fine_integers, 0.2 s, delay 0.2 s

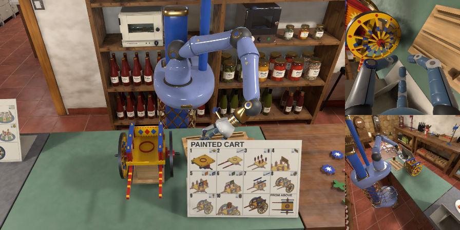R 493 103 136, 1 -71 -70, -4 70 -71, 25, tips 0 -21 146, 18 10 146, -17 10 146. Base. Camera 1361 -47 937, -80 1 -60, 3 100 -2
49325,10278,13629,673,-28893,12031,2481,0,-2054,14582,1770,1028,14564,-1748,1013,14576,0,0,0

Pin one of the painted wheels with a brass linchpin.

47678,14746,12232,1059,-30400,7390,0,0,-1337,14347,925,503,14191,-913,478,14203,0,16,0
